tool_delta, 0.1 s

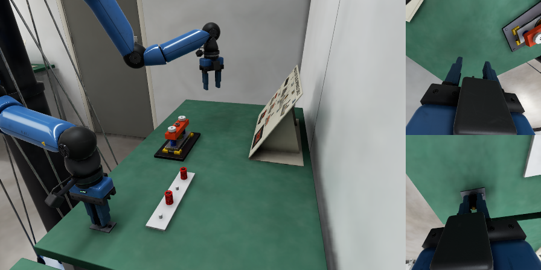R -280 482 475, 0 100 0, 96 0 -29, 18. L 31 321 1093, 0 100 0, -90 0 -44, 50. Base. Camera 512, -1 46 89, 100 3 0

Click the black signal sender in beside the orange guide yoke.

R500500476500500500482 L500500500 B500500500
